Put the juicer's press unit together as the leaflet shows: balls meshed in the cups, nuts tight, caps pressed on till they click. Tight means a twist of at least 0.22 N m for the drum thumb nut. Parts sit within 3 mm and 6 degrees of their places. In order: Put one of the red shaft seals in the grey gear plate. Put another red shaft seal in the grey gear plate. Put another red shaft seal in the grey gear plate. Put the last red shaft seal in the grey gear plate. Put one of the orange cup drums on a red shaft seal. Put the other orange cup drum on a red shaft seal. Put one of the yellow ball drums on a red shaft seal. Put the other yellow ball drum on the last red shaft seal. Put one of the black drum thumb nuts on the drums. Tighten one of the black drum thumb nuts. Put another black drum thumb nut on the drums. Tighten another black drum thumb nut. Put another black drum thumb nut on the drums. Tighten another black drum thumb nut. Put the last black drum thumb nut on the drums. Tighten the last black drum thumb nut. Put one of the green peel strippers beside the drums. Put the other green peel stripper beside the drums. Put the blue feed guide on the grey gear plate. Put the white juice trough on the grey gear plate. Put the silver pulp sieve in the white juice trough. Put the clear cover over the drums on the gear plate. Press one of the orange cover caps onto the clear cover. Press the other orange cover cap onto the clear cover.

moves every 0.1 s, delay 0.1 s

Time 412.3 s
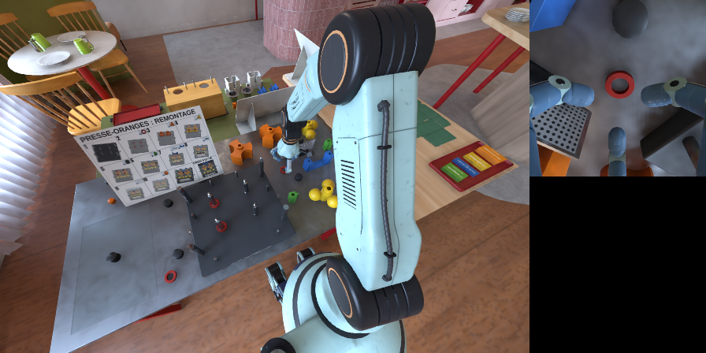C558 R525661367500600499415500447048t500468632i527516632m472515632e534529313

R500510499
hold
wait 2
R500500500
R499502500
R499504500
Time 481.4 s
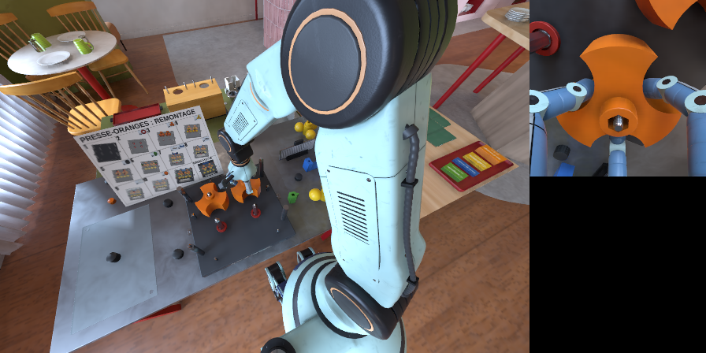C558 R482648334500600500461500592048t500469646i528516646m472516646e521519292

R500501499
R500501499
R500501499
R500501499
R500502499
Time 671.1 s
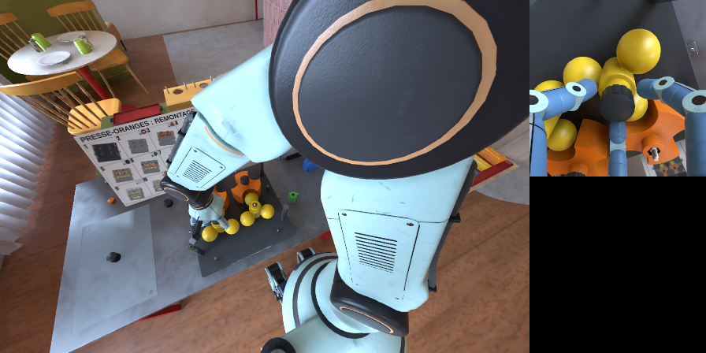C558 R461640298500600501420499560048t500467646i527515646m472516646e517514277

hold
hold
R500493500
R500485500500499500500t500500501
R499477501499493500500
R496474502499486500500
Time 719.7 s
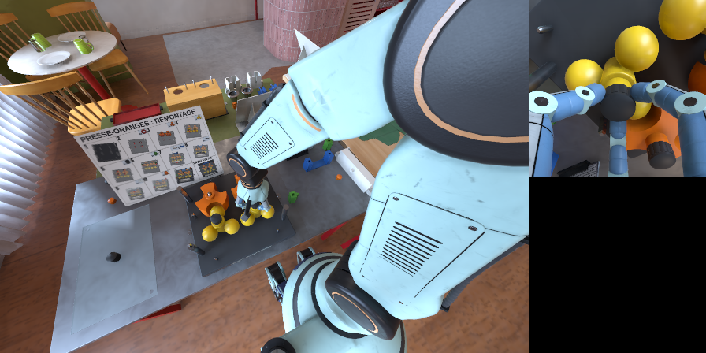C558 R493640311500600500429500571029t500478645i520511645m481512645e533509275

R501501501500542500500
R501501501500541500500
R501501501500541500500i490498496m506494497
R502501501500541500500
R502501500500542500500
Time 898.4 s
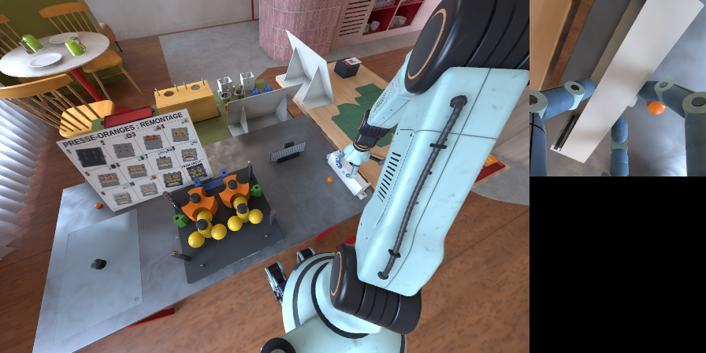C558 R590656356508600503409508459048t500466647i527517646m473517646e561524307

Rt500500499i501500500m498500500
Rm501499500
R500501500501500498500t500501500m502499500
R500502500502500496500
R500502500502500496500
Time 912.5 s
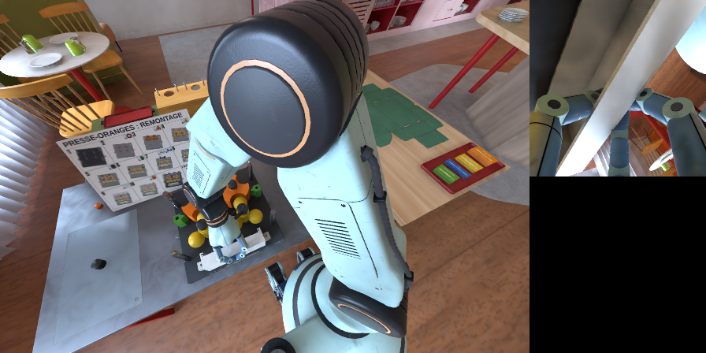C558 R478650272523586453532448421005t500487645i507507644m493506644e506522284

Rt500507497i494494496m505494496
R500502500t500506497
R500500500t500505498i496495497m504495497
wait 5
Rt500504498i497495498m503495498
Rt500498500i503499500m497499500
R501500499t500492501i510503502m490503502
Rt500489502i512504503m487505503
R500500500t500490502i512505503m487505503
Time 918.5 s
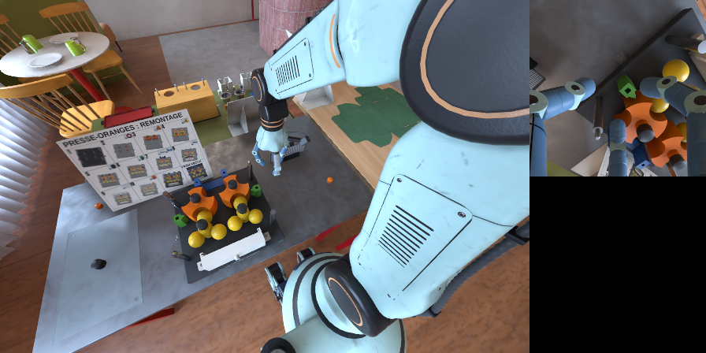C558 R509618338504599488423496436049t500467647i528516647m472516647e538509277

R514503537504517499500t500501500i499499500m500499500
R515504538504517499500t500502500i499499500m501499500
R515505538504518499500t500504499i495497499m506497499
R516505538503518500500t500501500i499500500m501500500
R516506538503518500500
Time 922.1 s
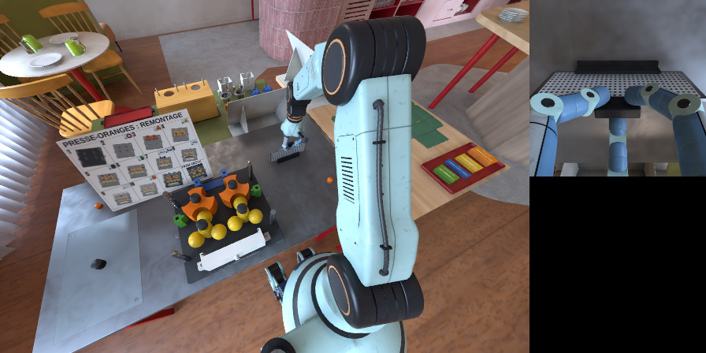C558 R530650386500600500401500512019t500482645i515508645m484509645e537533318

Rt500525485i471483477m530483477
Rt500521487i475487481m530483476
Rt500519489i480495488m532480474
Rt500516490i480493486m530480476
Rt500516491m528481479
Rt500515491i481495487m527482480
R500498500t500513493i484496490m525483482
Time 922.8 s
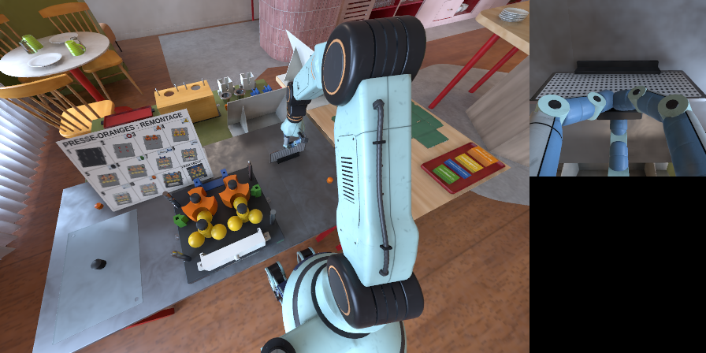C558 R530650386500600500401500512006t500490643i506498640m486509645e537533318

R500495501t500512493i485496491m524484483
R499492501t500511494i486497492m523485484
R499489501t500511494i487498492m522486485
R499485500t500510495i488498493m521486486
R500481500t500509496i489499494
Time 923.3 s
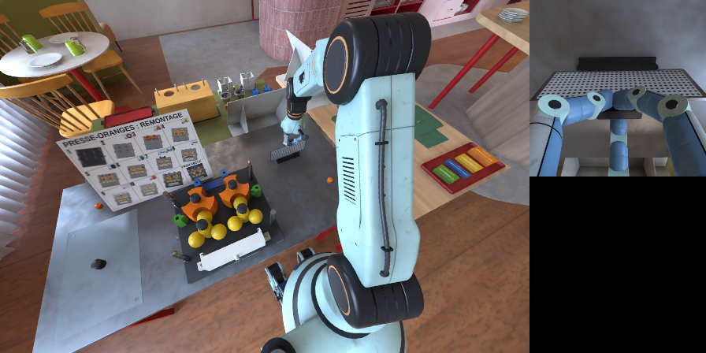C558 R530646386500600500401500512006t500489644i506498640m486509645e538532317

R500479499t500511494m519486487
R500478497t500510494i490501495m516486488
R499478497t500509495i491502496m514486490
R498479496t500507496i492503497m513487491
R498478496m512487491
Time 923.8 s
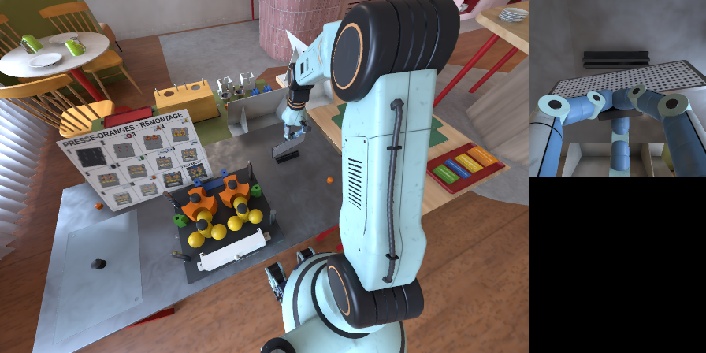C558 R529635385500600500401500512007t500489644i507498640m488510645e538527312

R499477496i492503498m512486492
R499482498t500506497i492504498
R500492499
hold
R500500500t500505497i494504498m511487492
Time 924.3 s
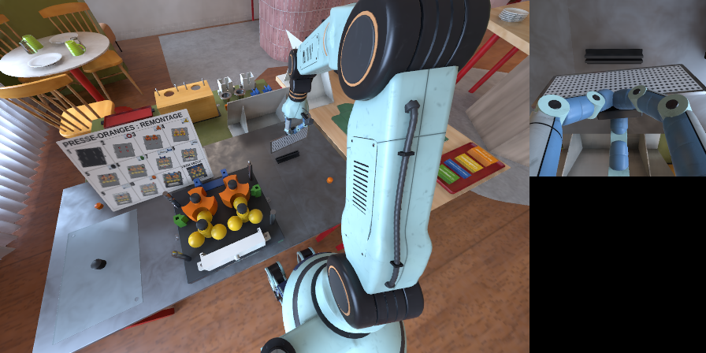C558 R529627383500600500401500512007t500489644i507499641m486509646e538524307

hold
Rt500504498i495505499m510488493
hold
R500500500t500506497i494505498m512488491
Ri494504498
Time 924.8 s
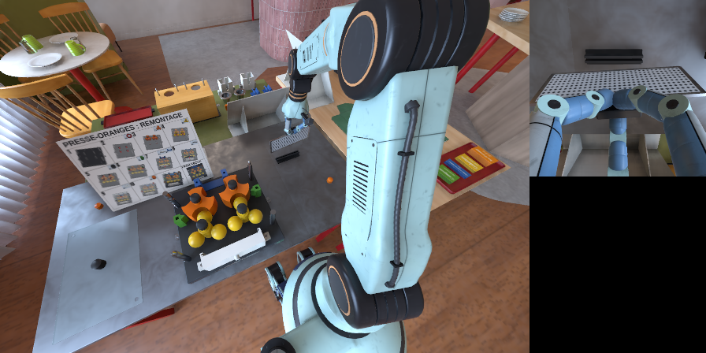C558 R529627383500600500401500512008t500488644i507499641m486509646e538524307

R500500500
Rm512487491
R500500500i493504498m513487491
R499498498t500507496i492503497m514487490
R495488490
R491476481500501501500
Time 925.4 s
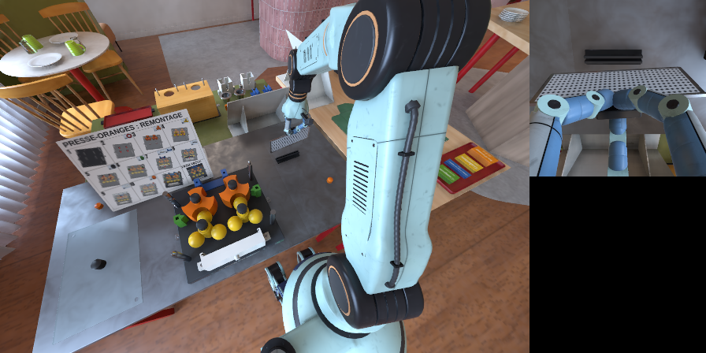C558 R528626382500600500401500512007t500488644i507499641m486508646e538524307

R489472477m514486490
R489473475501500501500t500507496i491503496m515486489
R489477474
R487481472t500508496
R484487469500501501500i490502496m516485488
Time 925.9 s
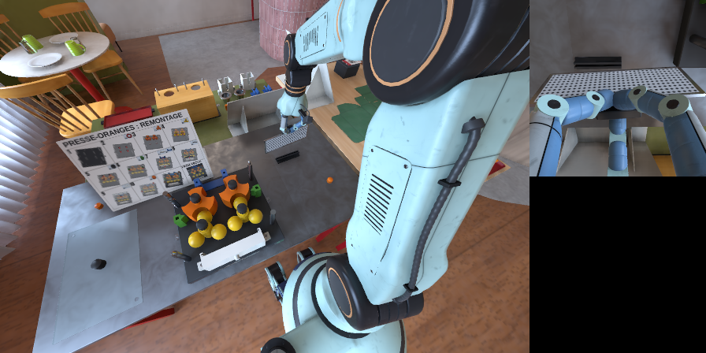C558 R522613369499600502401498513007t500489644i507499640m486508646e538515292

R483491468t500509496i489502495m517485488
R483495468
R482498467500500501500
R482499467500501501500t500507496i490503496m515486489
R482499466500501501500i492503497m514486490
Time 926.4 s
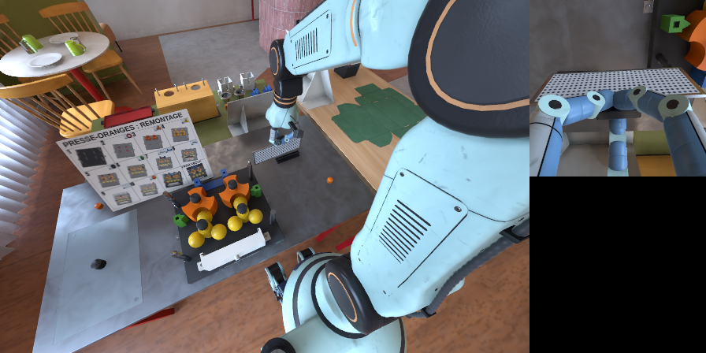C558 R512609352497600503401497514007t500489644i507499640m485508646e539509278

R482500466t500506497i493504498m513487491
R482500467500500501500t500505497
R481499467
R480499467500501501500
R481499468
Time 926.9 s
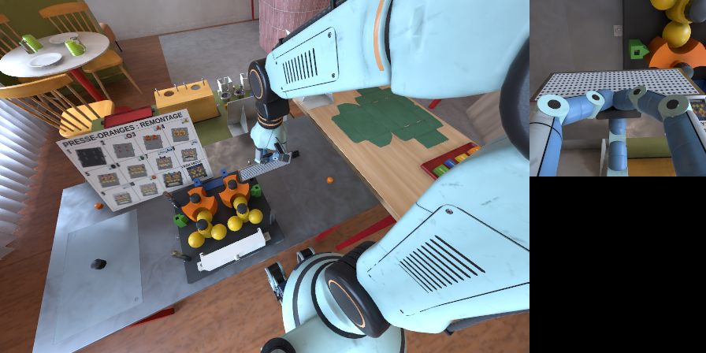C558 R502609333497600504401496515007t500488644i507499641m485508646e543506266

R481499467500500501500t500507497i492503497m515487490
R482499467500500502500
R484499467i491503496m516486489
R483499467500501501500i492503497m514487490
R482499467t499506497i493504498m513488491
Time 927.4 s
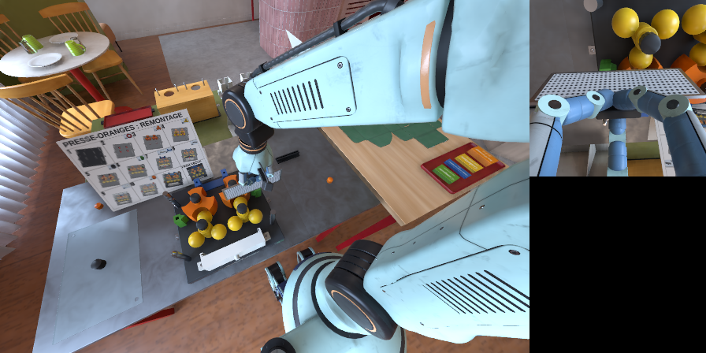C558 R492609315495600505401494516007t500489644i507499641m485508646e549505259

R482500466500500501500
R483500466t499505498i494505499m512489492
R484501465i495505499
R484501467499500501500
R484502467t499504498i496505499m511489493
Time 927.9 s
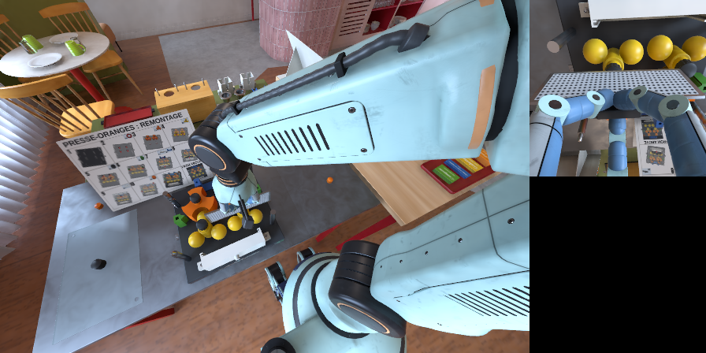C558 R483609297495600506402494516007t500489644i507500641m485508646e554505259

R485504467t499503498i496505500m510490493
R487510471t499503498i497505500m510490494
R490516476t499503498i497505500m510491494
R494520485t499504498i496504499m513489492
R497521492t500505497i495501498m514493493
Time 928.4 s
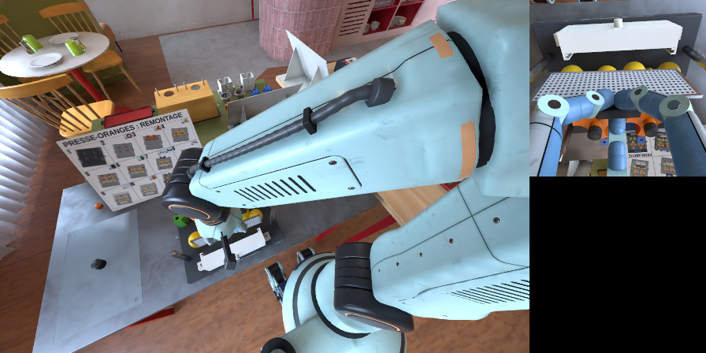C558 R476615281494600506402493516008t500488644i507501641m485508646e551505262

R499517497t500506497i494500498m515492492
R500512498
R500506499t500508496i492500496m515490491
Rt500507497i492500497
Ri492501497m514489492
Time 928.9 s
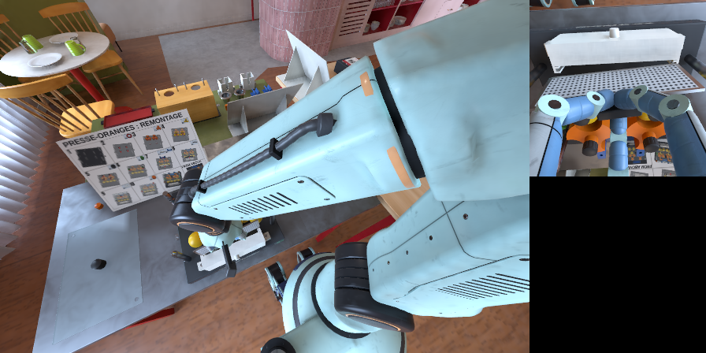C558 R475622280494600505402493516007t500489644i507500641m486509646e546505264

Rt500506497m513490492
Rt500505497i494502498m512490493
R500501500500501501500t500504498i496503499m511491494
R500503501t500503499i496504500m510491495
R500505501500502501500m509492495
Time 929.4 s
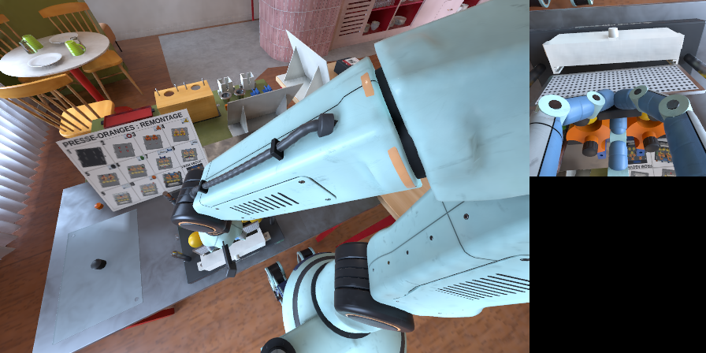C558 R475622280493600505402492517008t500489644i507500641m485509646e546505264

R500506501500503502500t500503499i497504500
R500506500t500502499i498504500m508493495
R500504500499501501500t500500499i500505501m506494496
R500502500499501501500t500499500i501506502m504495497
Ri502506502
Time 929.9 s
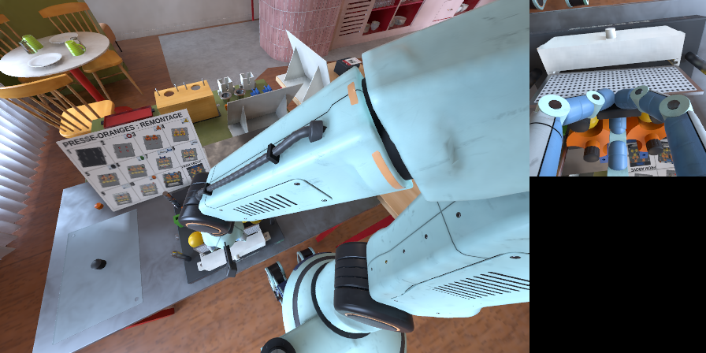C558 R475625280491599505403490520009t500488645i508501642m485509647e545505264

Rt500501500i498503500m506494497
Rt500505498i493499496m511492494
Rt500506497i493498497m513494493
Ri495499498m513495494
R501499500501499500500t500504498m512495494
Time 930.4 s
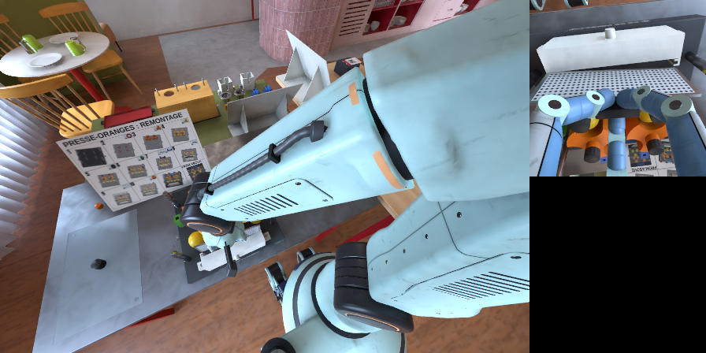C558 R475625280491599505403490521009t500488644i509503643m485508646e545506264

R500500500501497500500m510494495
R500500499500497500500t500503499i495500498
R500500499500497500500
hold
Ri496501499
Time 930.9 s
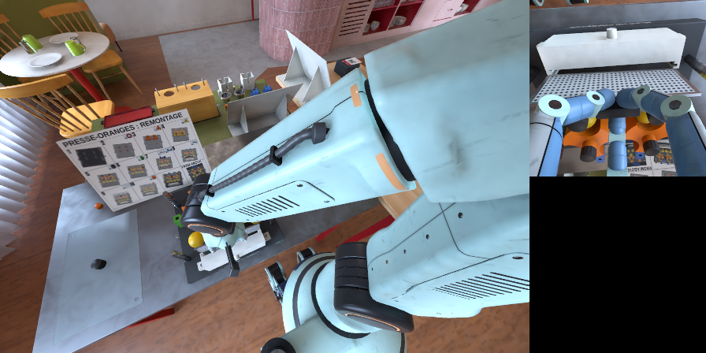C558 R475625280490599505402490516009t500488645i509503643m485508646e545505264

Rt500502499i497502499m509495496
Rm508495496
hold
Rt500501500i498502500m507495497
hold
R500500500499499500500
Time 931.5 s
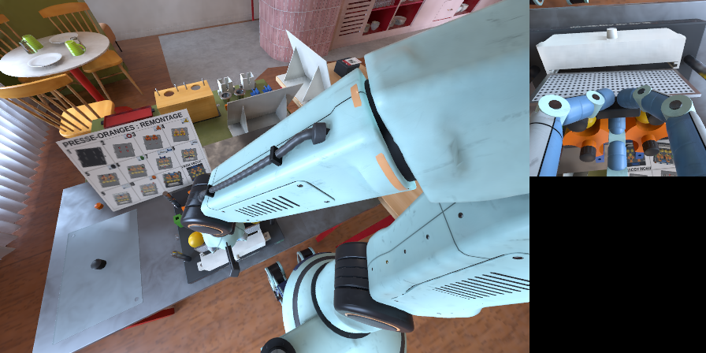C558 R475625280490599505402490516010t500488645i509503643m484508647e545505264

R499500500498498499500t500501499i499502500m506496497
R499499500497498499500t500499500i501503501m506498498
Ri502503501m505499498
R500499500498499500500
Rt500501499i500502500m506498497
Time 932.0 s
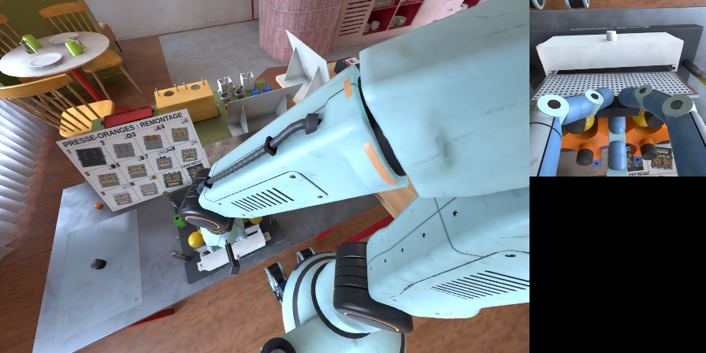C558 R475625280491600501401491514013t500486645i511505644m484508647e544506264

R500500501500500500500t500502499i497500499m508497496
Rt500504498i496499498m509496495
Rt500506498i493497497m512494494
R500499500t500506497i492497496m513493493
R500498499
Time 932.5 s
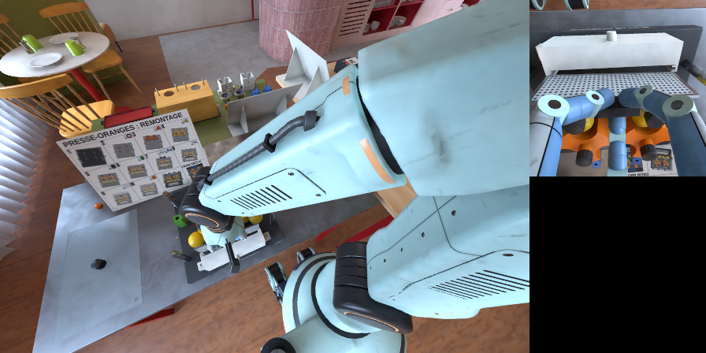C558 R475625280491600501401491514011t500488645i510504644m485508646e544506264

R500497499t500504498i495499498m511494495
R500497500t500503499i497500499m510494495
R500497500i497501499
Rt500502499i497502499m509494495
Ri498503500m507495496
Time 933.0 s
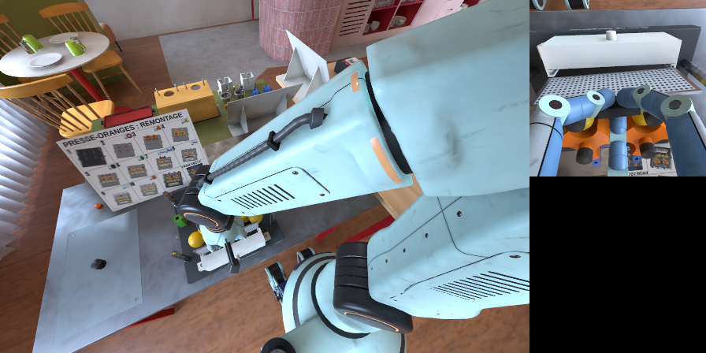C558 R475624280491600501401491514010t500488645i509503643m485509646e545505264

Rt500501499i499503500
Rm506495497
R500499500
R500499500499501500500t500502499i496502499m508494496
Rt500504498i495501498m510493494
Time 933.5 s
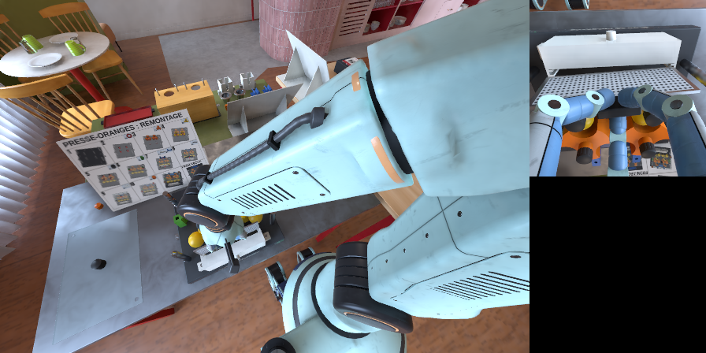C558 R475624280491600501401491514011t500488645i510503644m485509647e545505264

R501500500498502500500i494501498m511492494
R501500501498502501500
Rt500504498i494500498
R500499500
Rm512492494
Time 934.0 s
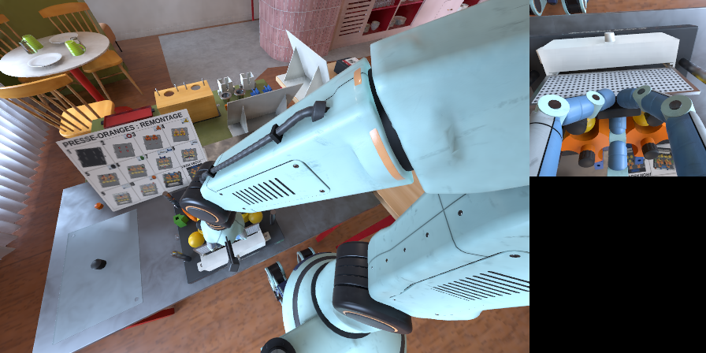C558 R475624280490600498402491517009t500488644i509503643m485508646e545505264

Ri495501499
Rt500504499m511492494
R500500500500499499500t500503499i496502499
R499500500m509493495
R499501500501499499500t500501500i498504500m507494496
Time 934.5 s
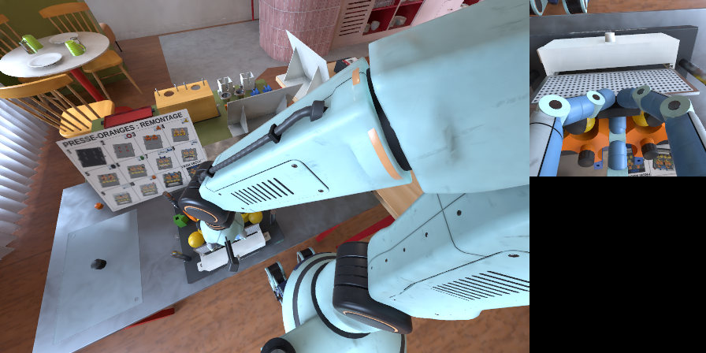C558 R475624280491600498402491516010t500488645i509503644m485508647e545505264

R499501500t500499500i500505501m506495497
R499501500i502505501m505496497
R500501500t500499500i502503501m504498498
R500502500
R500502500t500503499i496499498m508496496
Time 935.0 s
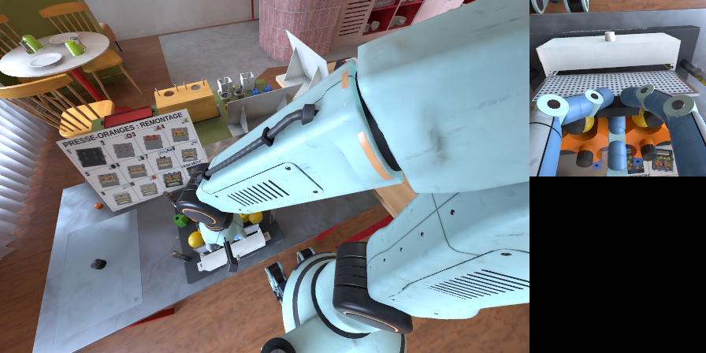C558 R474625280492600499402492515013t500486645i511505645m484508647e544506264

R500502500t500506498i493497497m511494495
Ri492497496m512494494
R501502500i493498497
Rt500503499i496501499m509494496
R500501500t500501499i499502500m507495497
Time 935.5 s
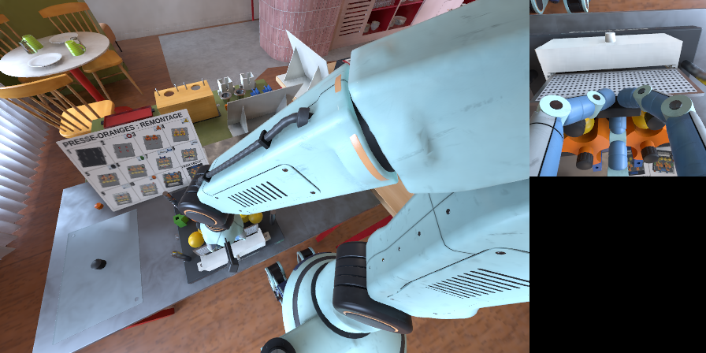C558 R474626280492600499402492515010t500488645i509503644m485509647e543506265

Rt500500499i500504501m505496498
Rt500499500i501504501m504496498
Ri501505501m503497498
Rt500502499i498502500m507495496
Rt500508496i490497495m515491492
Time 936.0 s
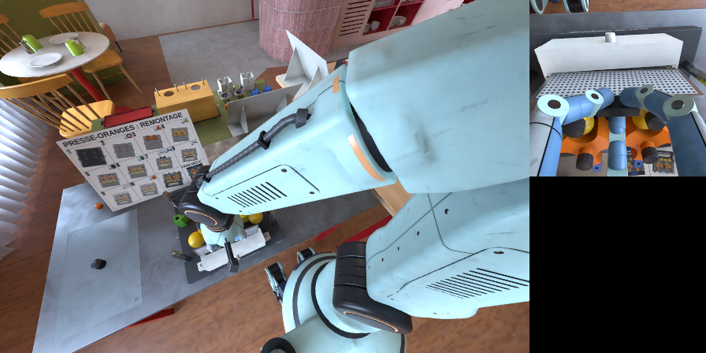C558 R474626280492600499402492515013t500487645i511506645m484508647e543506265

Rt500515492i481491488m523486485
Rt500517490i479490485m526484481
Rt500515492i482494489
Rt500513493i485498492m524484483
Rt500512493i486499493m523484484
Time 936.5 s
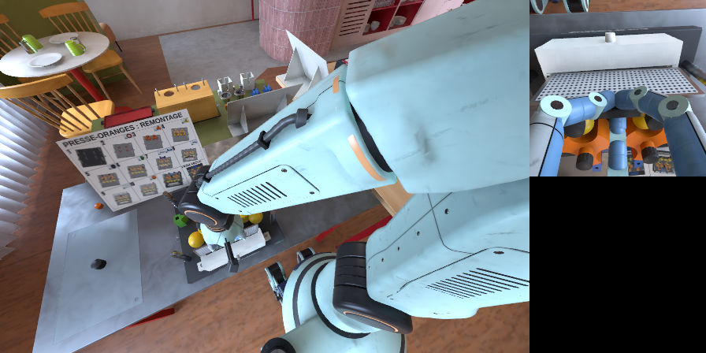C558 R474626280492600499402492515006t500491644i507501642m485508646e543506265

Rt500511494m522484485
Rt500510494i487501494m521485486
Rt500509495i488502495m520485487
R500499500501500499500i489503496m519485487
R499498499
R499498499502500499500t500508496i490504497m518485488
R499498500502500499500
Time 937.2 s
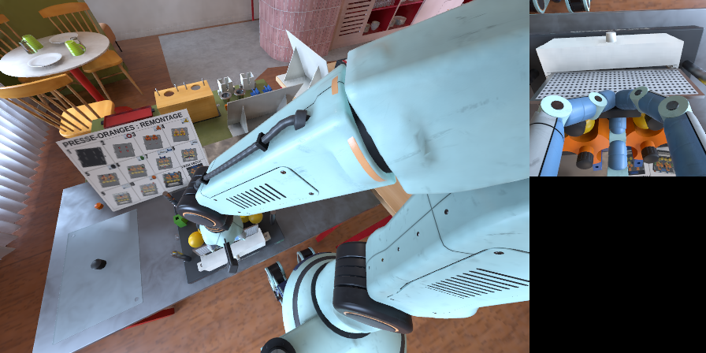C558 R474626280493600500401493515006t500491644i507501642m485508647e543506265

R500499500502500499500t500507496i491505497m517486488
Ri492498495m518491490
R501499500501500500500t500506497i493498496m517491491
R502499500i493499496m516491491
R503500500
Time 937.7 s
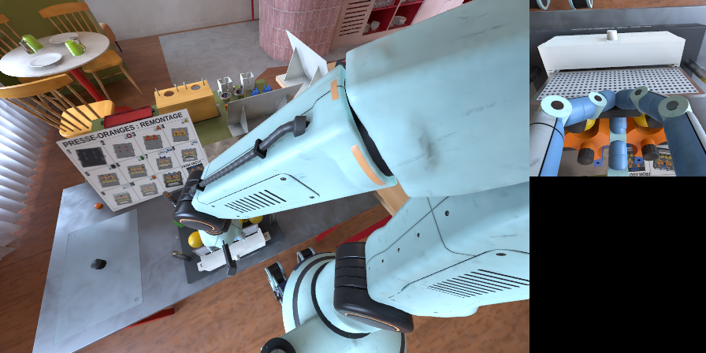C558 R474625280494600503401493515007t500490644i507501642m485509647e543506265

R503500501i493500497m515490492
Rt500505497m514490492
hold
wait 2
R499500501500501500500t500506497i492500496m515489491
R499500501501502500500
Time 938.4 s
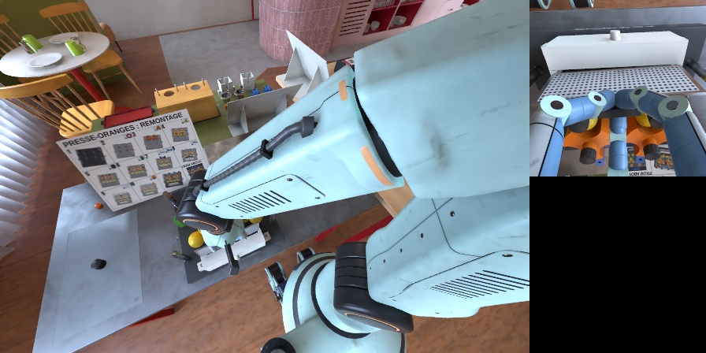C558 R475625280494600503401493515007t500490644i507501642m485509647e544506265

hold
R501499500500501500500
R500499500500502501500
R499500500501502500500
hold
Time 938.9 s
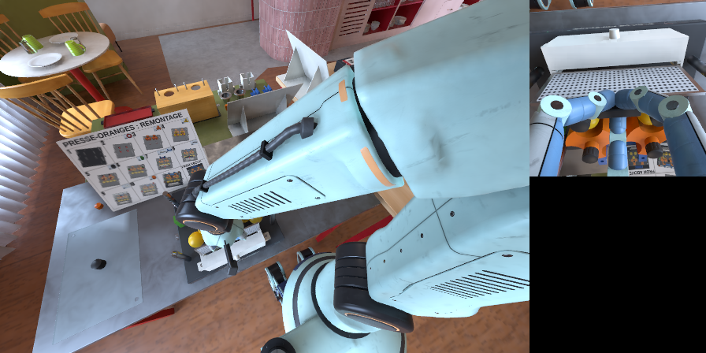C558 R475625280493600504402493518007t500490644i507501642m485509647e544506265

R499500500501500499500
R499501500
hold
R500500499t500507496m516488490
hold
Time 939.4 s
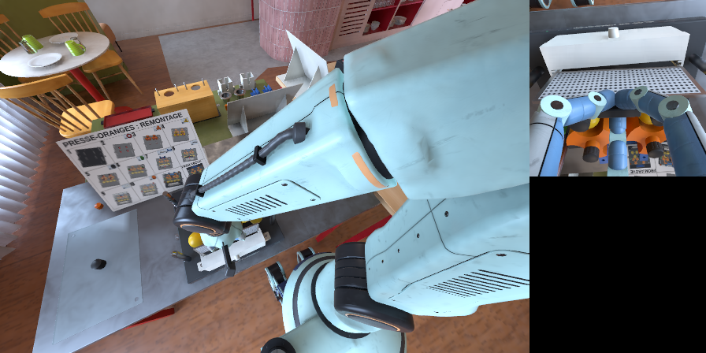C558 R475626280494600506402493519007t500490644i507501642m485509647e542506265

hold
Ri491500496
Rt500508496
R501500500
hold
R501500501501499499500
R501500501
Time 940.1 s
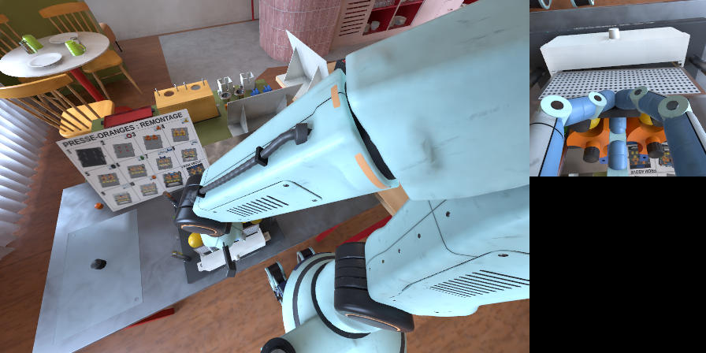C558 R475626280495600506402494518007t500490644i507501642m485509647e543506265

R501500500
Rt500507497i492501497
R500500499500499500500
Rm515488491
R500500500500499499500t500506496i493502497m514489491
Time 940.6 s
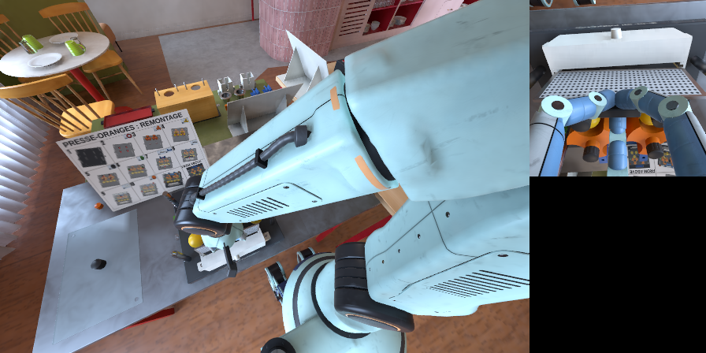C558 R475626280495600506402494517007t500490645i507501642m485509647e542506265

R500500500t500505497i494503498m513490492
Rt500504498i495503499m512490493
Rt500505498
Rt500506497i493502498m514489492
Ri494502498m513489492
Rt500505497i495503498m512490493
Rt500504498i496504499
R500499499500499500500m511491494
R500498499m512490493
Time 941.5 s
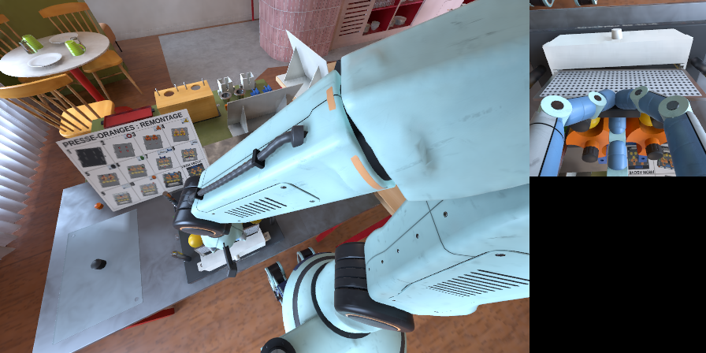C558 R475626280496600506401495516007t500490645i507501643m484508647e542506265

Rt500505497i495503499
hold
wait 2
R500500499i494502498m513490492
R500500499501500499500t500506497
hold
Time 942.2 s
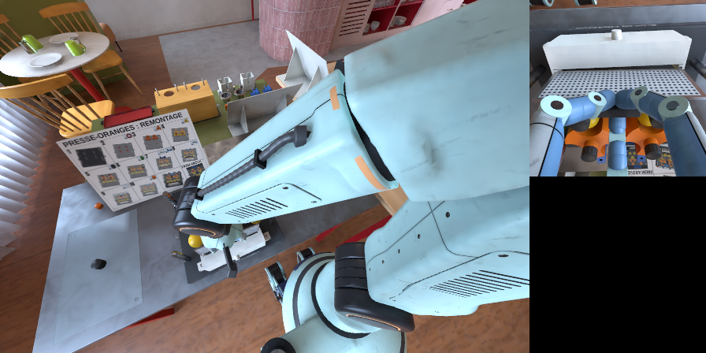C558 R475626280496600506401495515007t500490644i507501643m484508647e542506265

R499501500500500499500m514489492
R499501500500500499500
R500501499
R500501499
R500502500
